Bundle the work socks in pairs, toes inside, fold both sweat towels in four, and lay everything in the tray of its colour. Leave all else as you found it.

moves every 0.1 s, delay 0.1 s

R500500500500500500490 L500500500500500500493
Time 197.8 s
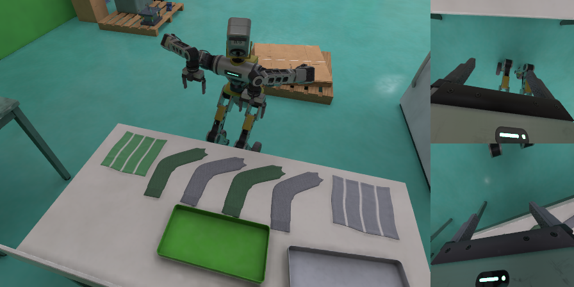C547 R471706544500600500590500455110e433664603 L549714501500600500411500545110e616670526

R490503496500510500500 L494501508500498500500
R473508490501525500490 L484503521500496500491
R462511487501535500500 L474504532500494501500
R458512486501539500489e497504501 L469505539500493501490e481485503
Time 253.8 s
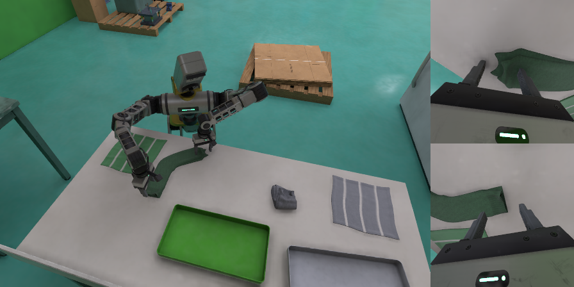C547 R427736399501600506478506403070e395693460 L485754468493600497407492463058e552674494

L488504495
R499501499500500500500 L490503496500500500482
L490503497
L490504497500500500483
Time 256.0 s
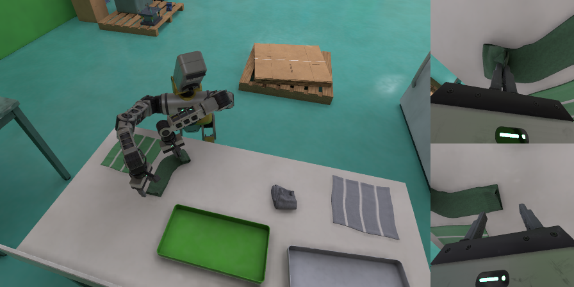C547 R426734399502600508478508403070e397693460 L453746454520598508409521464005e508676481

L493511496501500497500
L498503499500500499539
L500499500
L500498500
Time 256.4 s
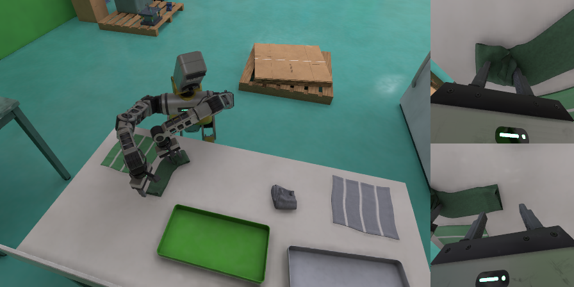C547 R427734399502600508479508403070e398693460 L450750452524597510410526464050e499681479

hold
hold
hold
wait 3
L504482499
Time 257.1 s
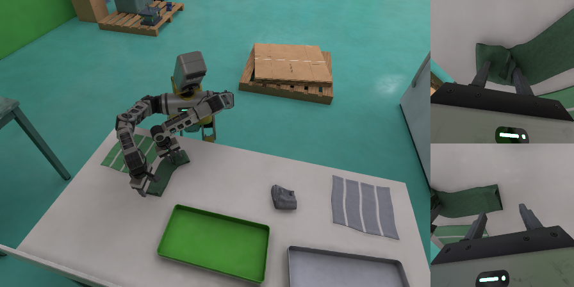C547 R427734399502600508478508403070e398694460 L450750452524597510410526464050e500681479

L510465499
L527466502499500503500e531477510
R502500502500501500500 L545476504498500505500e552474512
R511500514499506501500 L555485504498500506500e562480513
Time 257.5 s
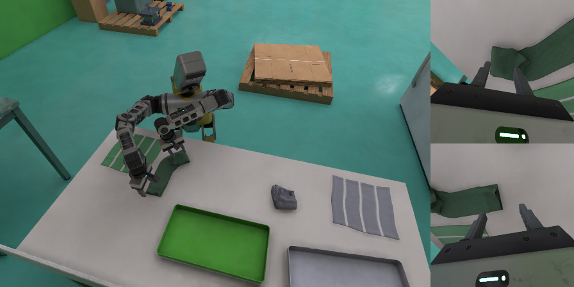C547 R426735399502600508478508403070e398694460 L458738453521597508410523464050e506675482

R519500529498513502497 L556491505498500505500
R525499540497518502500 L558494506498500505500
R530499546497521502500e482479515 L559494506499500505500e562499521
R533500549497523503500 L560495506499500505500e559503526
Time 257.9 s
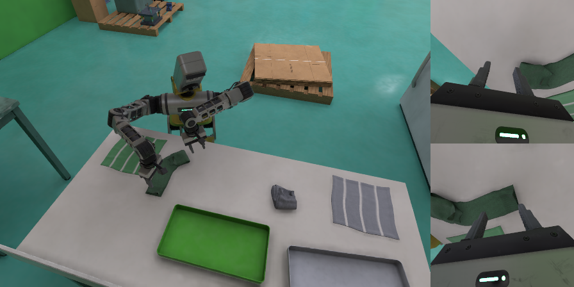C547 R435735412500600503458503409067e389689463 L484734455512599505408513463050e534669489

R532500551497523503500 L559494506498500505500
R532500551497523502500 L560494505498499505500
R532499550497523502500 L559494505498500504500e549518532
R532500549497523503500 L552496505499500504500e539518530
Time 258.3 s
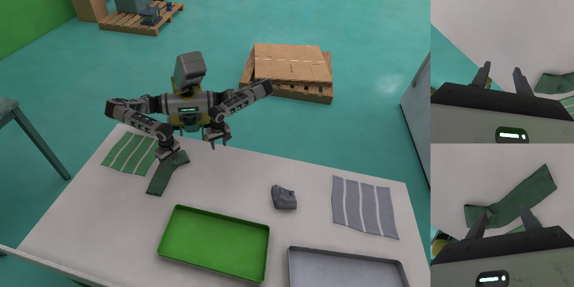C547 R449735435496600499430496429067e387680469 L509731458504600501407504463050e560673502

R531500549497522503497 L543496504499500503500e530517525
R528500543498520502500 L526498502
R523500535498517502500 L509499500500500500500
R513500521499510501500
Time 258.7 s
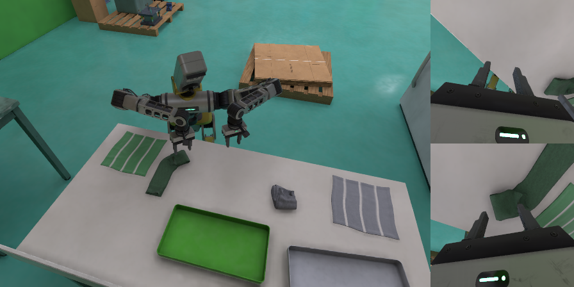C547 R461735455491600496412490454064e396670474 L524730460500600500407500463050e574680513

hold
hold
hold
hold
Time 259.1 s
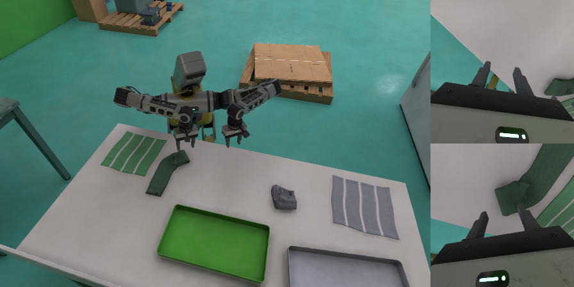C547 R464735458490599495409489460064e399668476 L525730460500600500407500463050e574680513

hold
R500515501500499500500
R500531503e503506494
R500537503500499500500e505508493
R500535502500498500500e505509492
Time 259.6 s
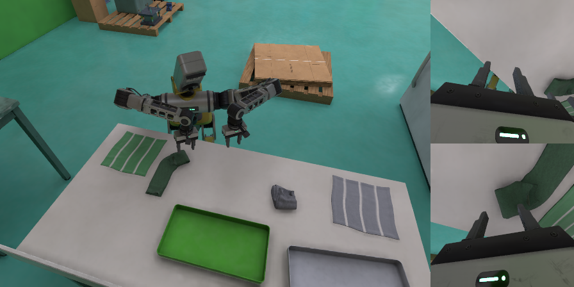C547 R463741459490599496409489459064e400670474 L524730460500600500407500463050e574680513

R500528501
R499519500500500500484
R496510499
R493504497500500500482
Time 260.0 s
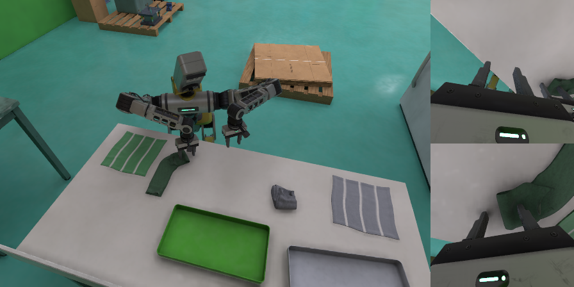C547 R463753459490599496410489458050e402673471 L524730460500600500407500463050e573681513

R491504496
R491504496501500499490
R490504496501500500490
R490505496500500500490
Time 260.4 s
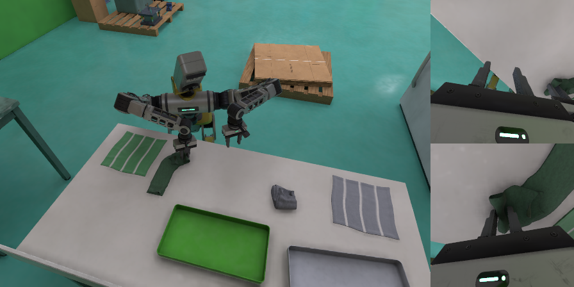C547 R460753458491599495410489458022e399673472 L525730460500600500407500463050e574681513

R490505496500500500490 L500500500
R490505497501500500493
R493504498501500500494
hold
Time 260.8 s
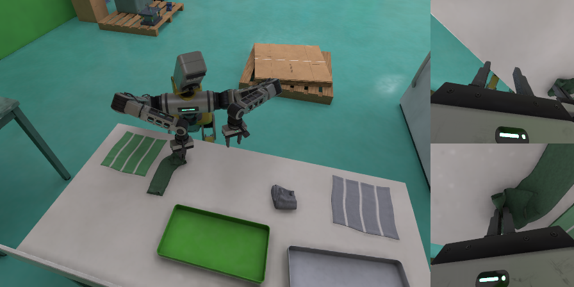C547 R457753456491599495410490458006e396673472 L525730460500600500407500463050e574681513

hold
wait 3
R494494495502494498500
R491484491503487496500
R490478487504484494500
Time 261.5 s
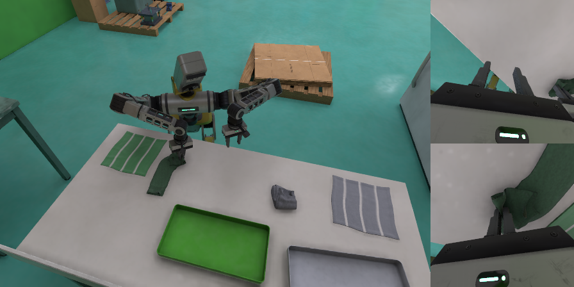C547 R456752455492600496412491454007e393674472 L525730460500600500407500463050e574681513

R489476485504483494500
R486480482504483495500
R484485480504483495500
R484490479505483495500
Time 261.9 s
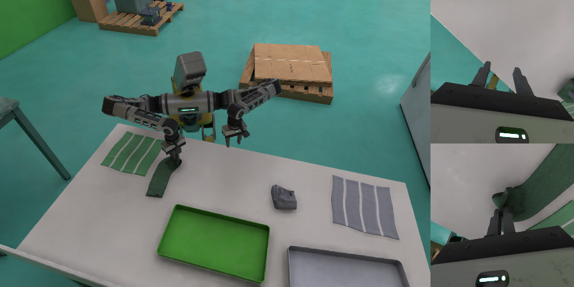C547 R451743449501600501425501433007e383678472 L524730460500600500407500463050e574681513

R484496479506484495500
R484502479506483496500
R484507480505483496500e496513493
R486512482505483496500
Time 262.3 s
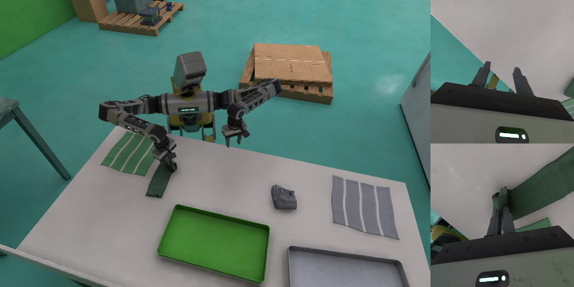C547 R444740439507599511445513417007e378685470 L524730460500600500407500463050e574681513

R488516484506483497500
R490518487506484498500
R492517490505486498518
R496510494503491499500
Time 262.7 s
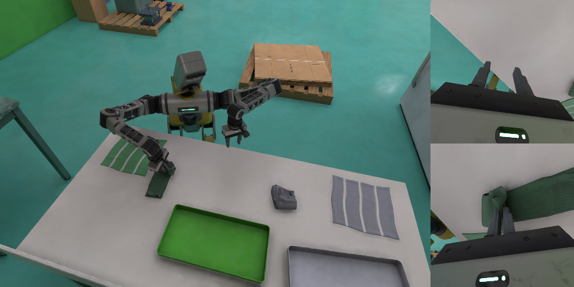C547 R438747432507597522468523408007e378692466 L524730460500600500407500463050e574680513

R499503498501497500529
R501498500
hold
R500499500
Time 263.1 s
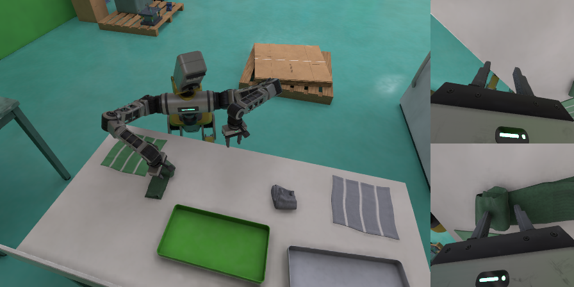C547 R437749431507597525475526407050e379694464 L524730460500600500407500463050e574680513

hold
hold
R499485495
R496472487499500500507
R492471472496499501500
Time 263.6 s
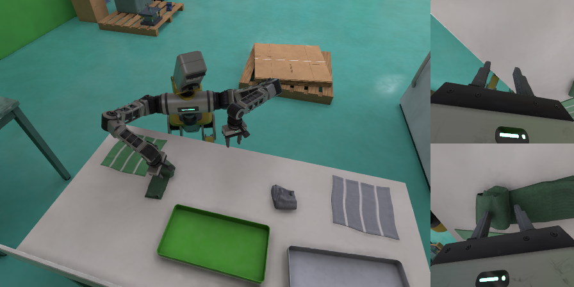C547 R437746430506597525475526407050e380693464 L524730460500600500407500463050e574680513

R488477459494498502508
R487485452492497502500
R486492450491496502504
R487496455492497502500
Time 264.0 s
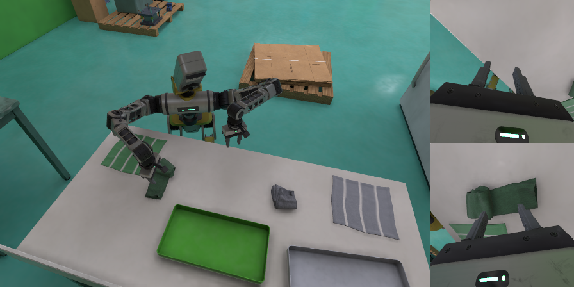C547 R433736414504598517477518404065e388691462 L524730460500600500407500463050e574680513

R490498464493498502500
R494500480
R498501493498499501500
hold
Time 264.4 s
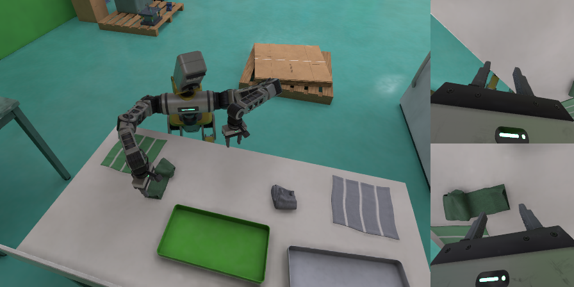C547 R429734399502600509481509402069e399694459 L525730460500600500407500463050e574680513

hold
R500516497
R500532495500499500500
R500539495500498500500
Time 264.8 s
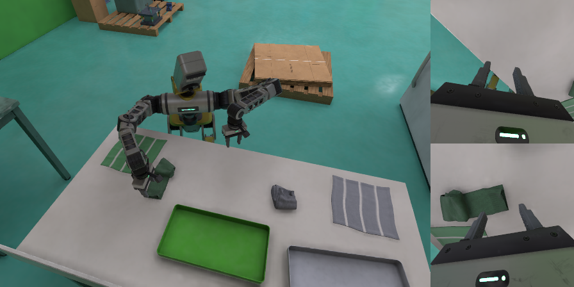C547 R429737398502600507481508402069e399695459 L525730460500600500407500463050e574680513

R500536497
R500529499
R500521500500500500483e497505499
R501510503
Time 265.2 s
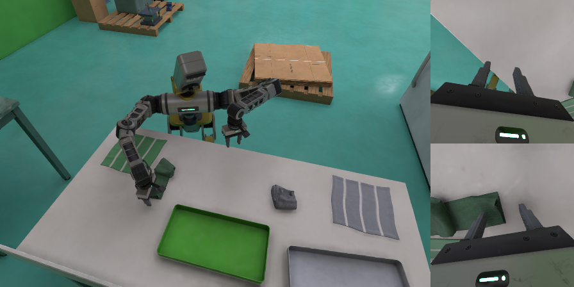C547 R429752397501600508483508402069e396702457 L524730460500600500407500463050e574680513

R502505509501500500471
R503504512
R502504511501500500482
R502504511
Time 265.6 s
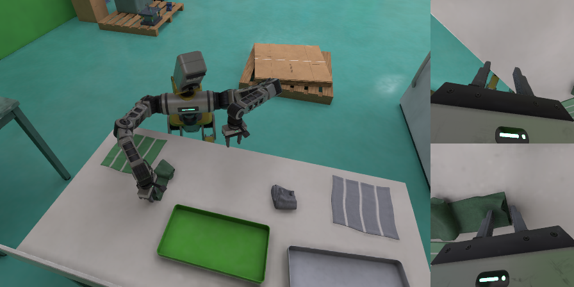C547 R429754399502600507483507402035e393700458 L524730460500600500407500463050e574681513

R501504510500500500491
R501504510500499500491
R501505509501500500492
R501504507
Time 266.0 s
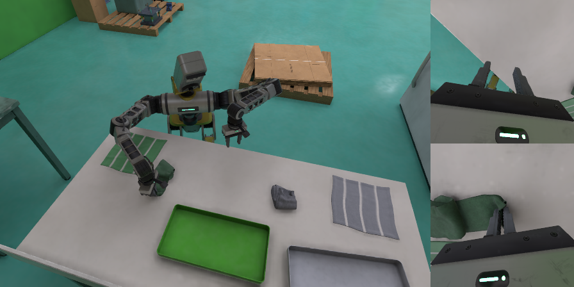C547 R430754403502600507483507402008e389699459 L524730460500600500407500463050e574681513

hold
R500504501
hold
hold
R501494505498499501500
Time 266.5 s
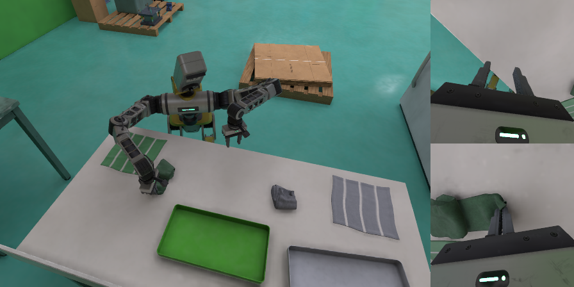C547 R430754405502600507483508402004e388698460 L524730460500600500407500463050e574681513

R503482510496499502500
R505471516494500501500
R506468522493500501500
R507471529493500502500
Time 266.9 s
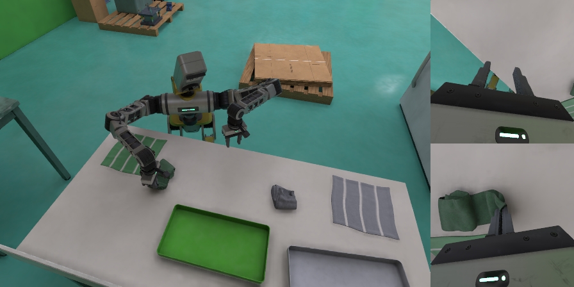C547 R432745410500600500483500401004e384693463 L524730460500600500407500463050e574681513

R509477534493500502500
R511487537492500501500e485481518
R511498539492500501500
R510509537492500502500
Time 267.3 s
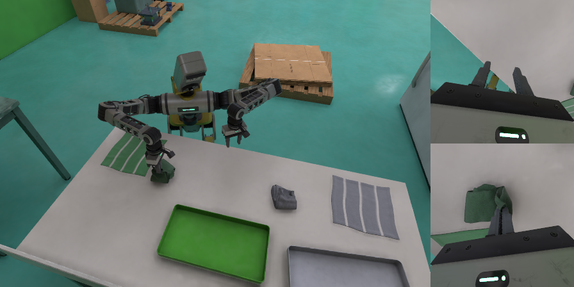C547 R436737426498599488483488402004e377685470 L524730460500600500407500463050e574680513

R509517531492500502500
R506520523493500501500
R504518515494500501521
R502510507
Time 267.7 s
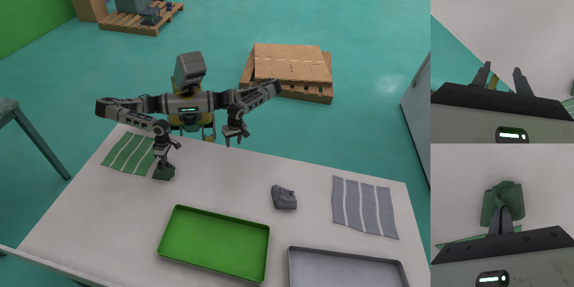C547 R439744438496597476484476404007e373682474 L524730460500600500407500463050e574680513

R501502502499500500528
R500499500
R500498500
hold
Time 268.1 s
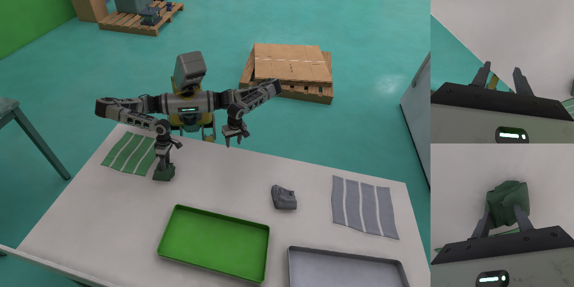C547 R439745439496596474484474405050e373682474 L524730460500600500407500463050e574680513

hold
hold
R504486492 L492502489500484500500
R507475485500503500500 L485503479501469500500
R506480485501514498500 L482504475501464499500e475485480
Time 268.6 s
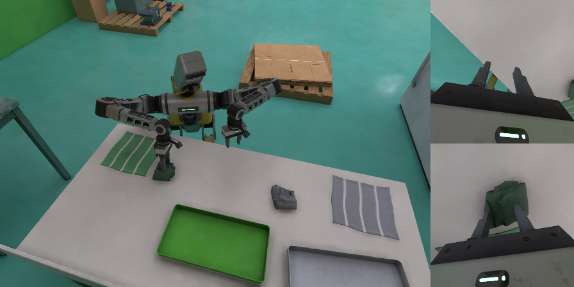C547 R440743438496597474484474405050e374681474 L523730458500600500411500454050e572680511

R504491488501527497500e517491498 L482504475501464500500e473485482
R503497489500534496500e519491498 L482503475500464500500
R504498489500536496500 L482504475500464500500
R504498488500536496500 L482504475500464500500e479501477
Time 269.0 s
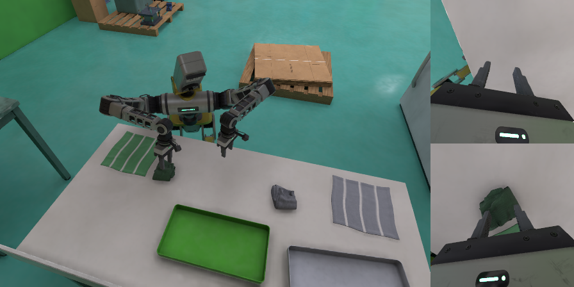C547 R442737432491597478451476416050e381678473 L516731447500600502448502414050e561674502

R505499486501536496500 L482504475501463500500e479503478
R506499485501536496500 L482504475501463500500
R506498483500536496500 L482504475500464499500e476503481
R507498482500536496500 L482504476500465499500e478507481
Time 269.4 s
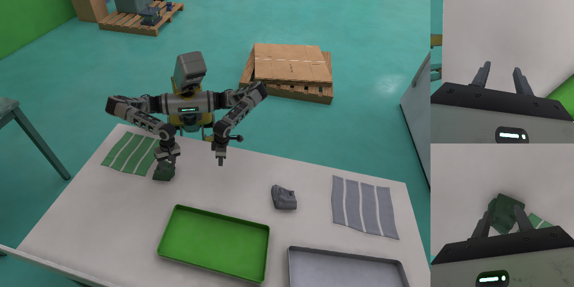C547 R444736426487598485413481455050e390677471 L508733436499600503502503400050e550674493

R507499481500537495500 L484504478500467500500
R507499481500537495500 L490502486500479500500
R508499481500536496500
R509499481500535496500 L500500500
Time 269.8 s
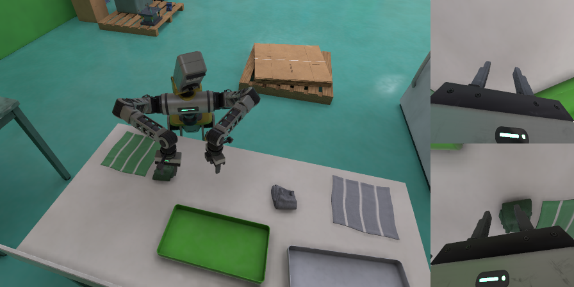C547 R447736418488599493401488509050e399679467 L501735427499600504545504411050e541676486

R508499481501536496500 L500500500
R508499480501536496500
R509499480500536496500
R509499481500536496500
